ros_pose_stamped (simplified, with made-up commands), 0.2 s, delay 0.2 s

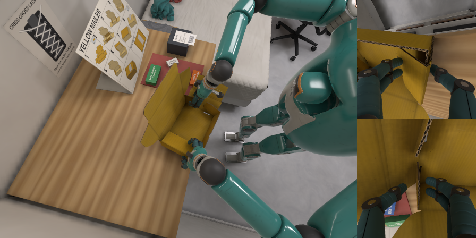R 524 -49 63, 26 -3 -97, 25 97 4, 35, tips 0 -27 146, 12 25 147, -12 25 147. L 547 198 61, 21 -37 -91, 45 86 -25, 50, tips 0 33 146, 12 -34 147, -12 -35 147. Base. Camera 615 307 741, -3 -35 -94, -100 -5 5
right_pose: {position: {x: 0.5243, y: -0.0490, z: 0.0634}, orientation: {x: 0.128, y: 0.983, z: 0.003, w: 0.132}}
right_gripper: {position: 0.0347}
right_thumb: {thumb_x: 0.0000, thumb_y: -0.0268, thumb_z: 0.1456}
right_index: {index_x: 0.0115, index_y: 0.0249, index_z: 0.1468}
right_middle: {middle_x: -0.0115, middle_y: 0.0251, middle_z: 0.1470}
left_pose: {position: {x: 0.5474, y: 0.1979, z: 0.0608}, orientation: {x: 0.210, y: 0.954, z: -0.162, w: 0.143}}
left_gripper: {position: 0.0499}
left_thumb: {thumb_x: 0.0000, thumb_y: 0.0329, thumb_z: 0.1459}
left_index: {index_x: 0.0115, index_y: -0.0335, index_z: 0.1471}
left_middle: {middle_x: -0.0115, middle_y: -0.0347, middle_z: 0.1465}
base: {forward: 0.0000, left: 0.0000, turn_left: 0.000}

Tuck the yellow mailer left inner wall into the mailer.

right_gripper: {position: 0.0188}
right_thumb: {thumb_x: 0.0000, thumb_y: -0.0189, thumb_z: 0.1456}
right_index: {index_x: 0.0115, index_y: 0.0156, index_z: 0.1469}
right_middle: {middle_x: -0.0115, middle_y: 0.0159, middle_z: 0.1470}
left_pose: {position: {x: 0.5475, y: 0.1979, z: 0.0604}, orientation: {x: 0.210, y: 0.953, z: -0.162, w: 0.143}}
left_gripper: {position: 0.0476}
left_thumb: {thumb_x: 0.0000, thumb_y: 0.0313, thumb_z: 0.1456}
left_index: {index_x: 0.0115, index_y: -0.0307, index_z: 0.1467}
left_middle: {middle_x: -0.0115, middle_y: -0.0350, middle_z: 0.1465}
base: {forward: 0.0000, left: 0.0001, turn_left: 0.000}
